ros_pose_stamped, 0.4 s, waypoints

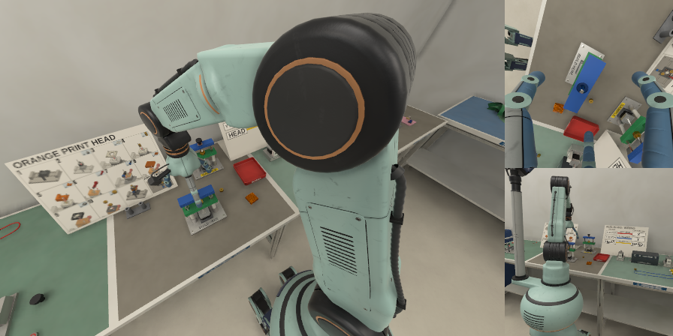R 426 170 202, 1 2 -100, 100 -6 0, 141, tips 0 -79 147, 67 39 147, -68 39 147. Base. Head -31 48. Camera 41 170 652, 57 -34 -74, -52 -86 0
pose: {position: {x: 0.4258, y: 0.1696, z: 0.2024}, orientation: {x: -0.726, y: -0.687, z: -0.010, w: 0.007}}
gripper: {position: 0.1407}
thumb: {thumb_x: 0.0000, thumb_y: -0.0789, thumb_z: 0.1468}
index: {index_x: 0.0673, index_y: 0.0389, index_z: 0.1469}
middle: {middle_x: -0.0680, middle_y: 0.0391, middle_z: 0.1470}
base: {forward: 0.0000, left: 0.0000, turn_left: 0.000}
head: {pan: -0.541, tilt: 0.838}

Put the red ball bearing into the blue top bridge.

pose: {position: {x: 0.4488, y: 0.2318, z: 0.2526}, orientation: {x: -0.681, y: -0.716, z: -0.146, w: -0.033}}
gripper: {position: 0.1077}
thumb: {thumb_x: 0.0000, thumb_y: -0.0645, thumb_z: 0.1468}
index: {index_x: 0.0502, index_y: 0.0292, index_z: 0.1469}
middle: {middle_x: -0.0514, middle_y: 0.0299, middle_z: 0.1470}
base: {forward: 0.0000, left: 0.0002, turn_left: 0.000}
